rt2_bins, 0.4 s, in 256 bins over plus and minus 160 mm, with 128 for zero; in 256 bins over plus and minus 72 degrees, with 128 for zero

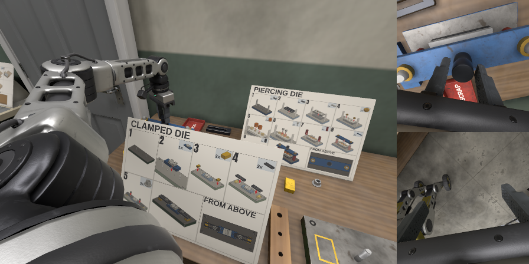R 304 -461 370, 0 0 -100, 0 -100 0, 110. L 363 640 152, 0 1 -100, -5 100 1, 38. Base. Head 52 36. Camera 94 69 520, 50 64 -58, 79 -62 0

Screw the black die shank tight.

0 128 128 128 128 128 128 0 128 128 128 128 128 128 255 128 128 128 128 128
